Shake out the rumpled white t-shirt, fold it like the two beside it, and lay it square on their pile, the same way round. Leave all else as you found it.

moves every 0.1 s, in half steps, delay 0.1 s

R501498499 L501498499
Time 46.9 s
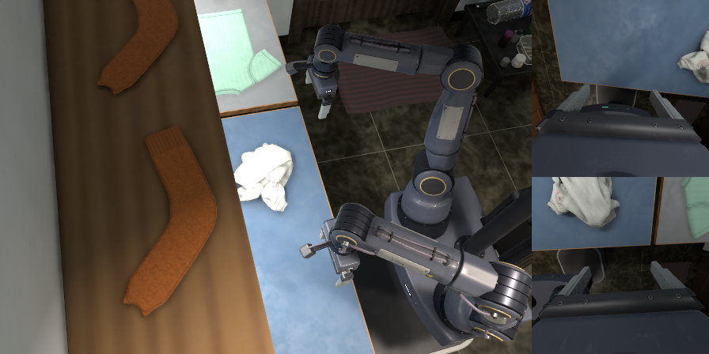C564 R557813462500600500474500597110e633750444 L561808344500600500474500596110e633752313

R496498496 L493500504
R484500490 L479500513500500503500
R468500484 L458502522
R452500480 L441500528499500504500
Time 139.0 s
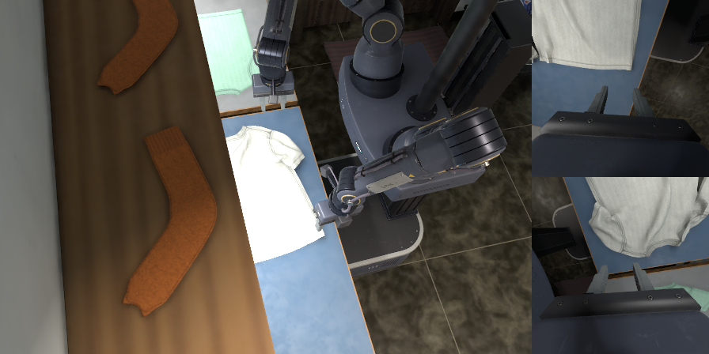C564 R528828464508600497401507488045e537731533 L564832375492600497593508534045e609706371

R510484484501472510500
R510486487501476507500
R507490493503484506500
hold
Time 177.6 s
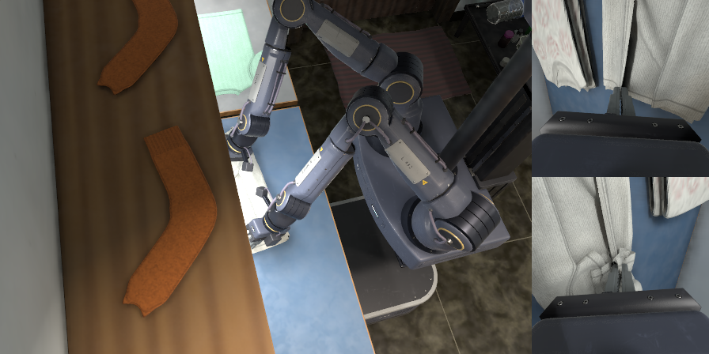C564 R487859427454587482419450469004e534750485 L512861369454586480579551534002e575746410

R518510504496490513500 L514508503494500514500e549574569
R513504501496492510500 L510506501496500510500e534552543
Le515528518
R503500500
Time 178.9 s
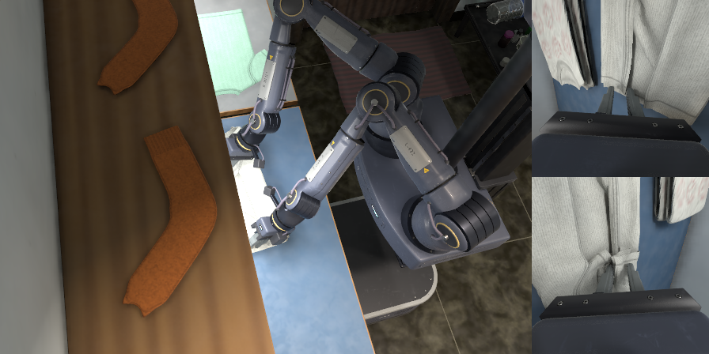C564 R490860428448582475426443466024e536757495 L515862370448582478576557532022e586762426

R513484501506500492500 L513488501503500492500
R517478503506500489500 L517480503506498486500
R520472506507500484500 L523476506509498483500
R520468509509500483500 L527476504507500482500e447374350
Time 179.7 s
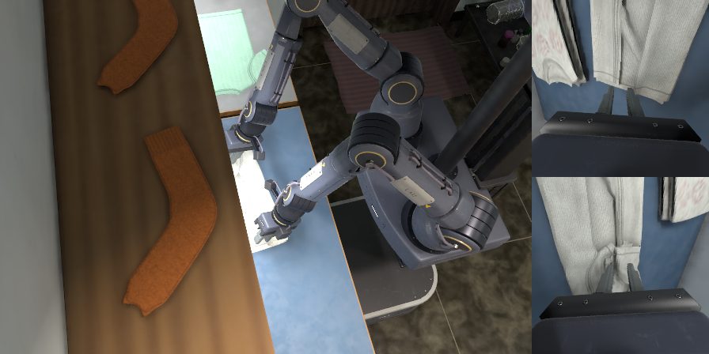C564 R495851430464592483417460461024e540735482 L521855372464592484585539536022e570729380

R510476504504500490500e508490509 L504472501506500492500
R503478508504500490500e508494509 L506482500506498492500
R491478511504500490500e507498510 L501484493507492490500
R483472520506502489500e507504521 L496476484509486486500
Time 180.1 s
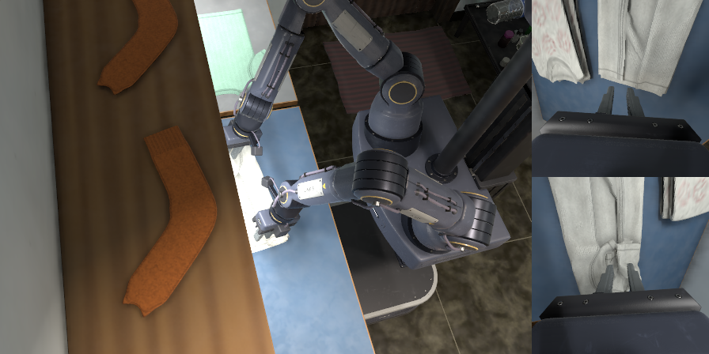C564 R496846432470594486414467460024e543731482 L521849372470594487586533539022e570725359

R477462528506502486500 L496466479511482483500
R476458532507502484500 L496462479513482482500
R476460532509502483500 L494464480513482482500
R474460531509502483500 L492464480514480480500
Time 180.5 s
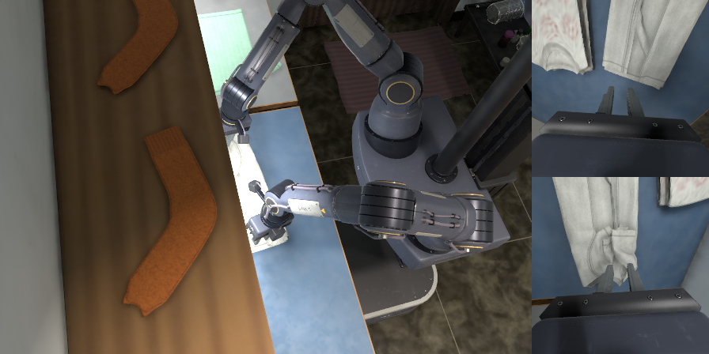C564 R490838438481598491411479460024e545732487 L519841368484598492583518552022e572725343

R476458532506502483500 L492466480514480480500
R474456534506502483500 L493462479513480482500
R474458534509502483500 L494460477513480482500
R479464530507500487500 L496466482510484484500
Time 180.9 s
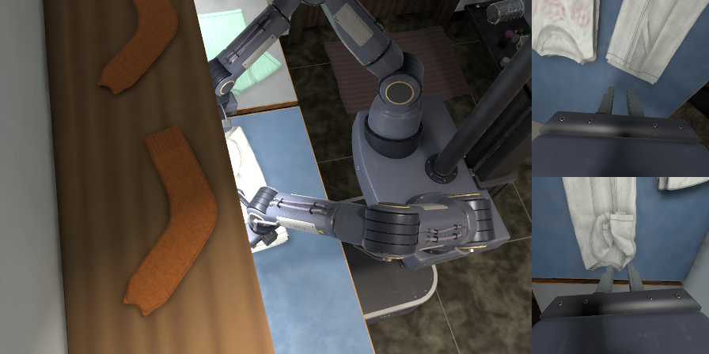C564 R484829445494600496408493461024e545733489 L517833363499600501576500565022e573727334

R486472523506500492500 L497476486507488487500
R494484514503500494500 L500488494504494493500
L501496496
hold
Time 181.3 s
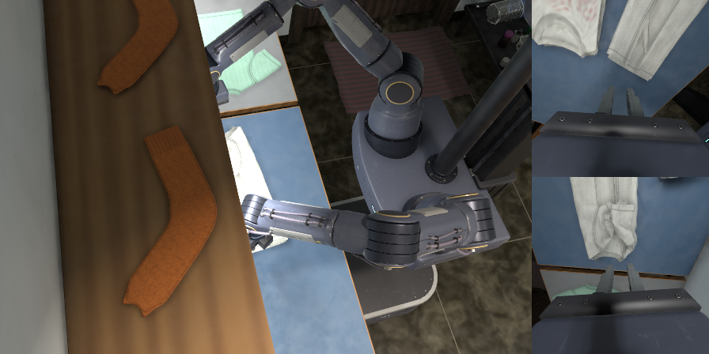C564 R481824450500600499408500460024e543735488 L516829361507600506570491570022e574729330

hold
R511500492500508500520 L500502500500494500522
R521502482499516501500 L499506501500488500500
R533504470497522500500 L497510503501482499500
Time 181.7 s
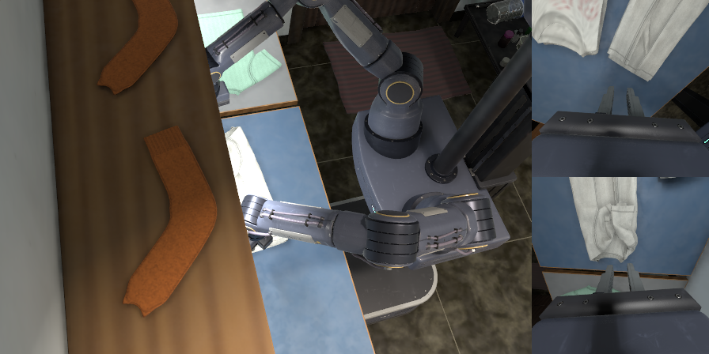C564 R482824448500600499407500464024e543734488 L516830361507600506568491573023e574729330

R543504463497526500500 L497514503501478499500
R545502461496530501500 L496516501500474497500
R544502462494530500500 L494514500500474497500
R544504462494530500500 L494514500501476499500
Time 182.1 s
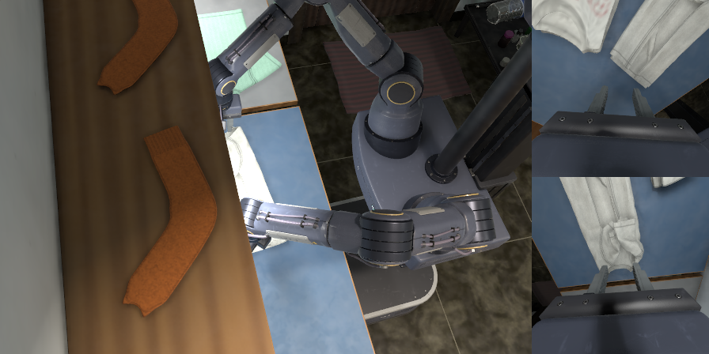C564 R491825441499600497401499484044e546730486 L515833361507599508554489583044e572731331

R545506458494530500500 L494516503501476499500
R545504461496530501500e507486490 L496516501500474497500
R545502463496530501500 L496516501500474497500
R545502463494530500500 L496516504501476499500
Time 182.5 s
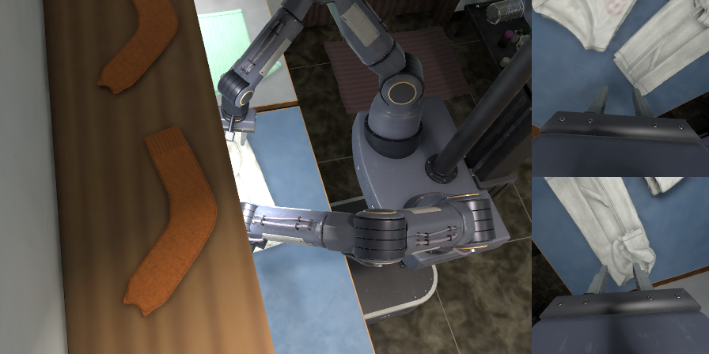C564 R501827432497600493400498507044e548726484 L513837362507599510537488592044e569733333

R544504462496528499500 L496516504501476499500
R544506459496530499500 L496516501501474499500
R543504461494530500500 L496514501500476497500
R545504461494530500500 L496516501500476497500
